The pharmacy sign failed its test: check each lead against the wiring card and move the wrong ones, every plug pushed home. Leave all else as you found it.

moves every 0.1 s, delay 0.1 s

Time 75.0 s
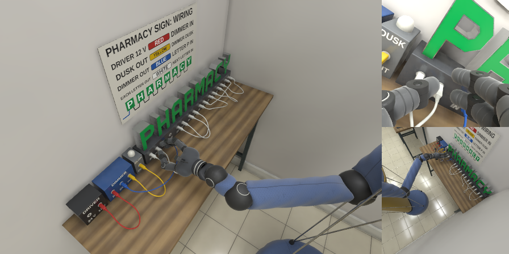C546 R470676382426525563544447573014t500481677i515517678m485517678e640669342

R488507488503500497500e479495517
R492504492
R498501496500500499500
hold
hold
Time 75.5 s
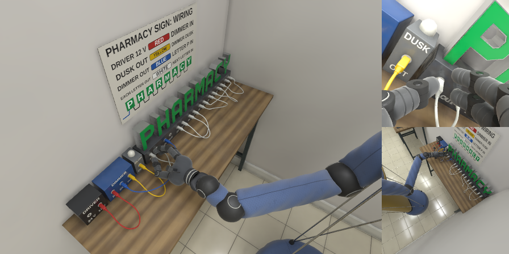C546 R466679378427525564543443570014t500481677i515517678m485517678e634667346

hold
R498500501
R497501503
R496501503e496499506
R497501503
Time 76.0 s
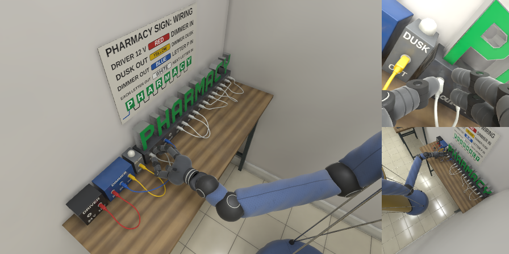C546 R465680379427525564543443571014t500481677i515517678m485517678e633667347

R497501502
R498502502
R498502501
R498503501
R498503501
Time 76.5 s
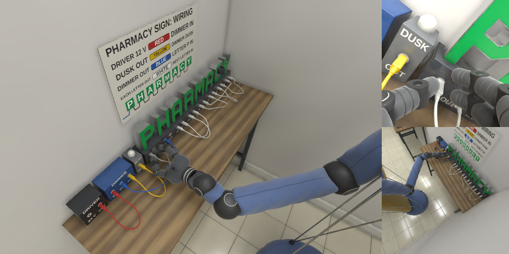C546 R463681380427525564543443571014t500481677i515517678m485517678e632667348

R498504501
R498504501
R497503501t500501500
R497503501
R498502500
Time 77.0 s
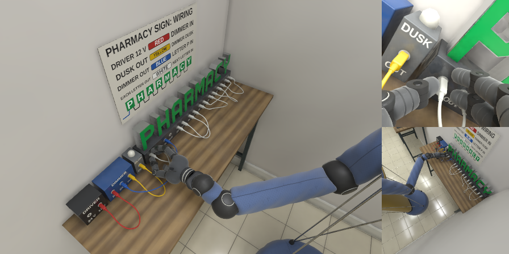C546 R462684382427525564543443571014t500481677i515517678m485517678e631667348

hold
Rm500499500
R500499499
hold
Rt500505500i500495500m500495500
R499498499
Rt500499500i500494500m500495500
R499498499t500498500i500494500m500495500
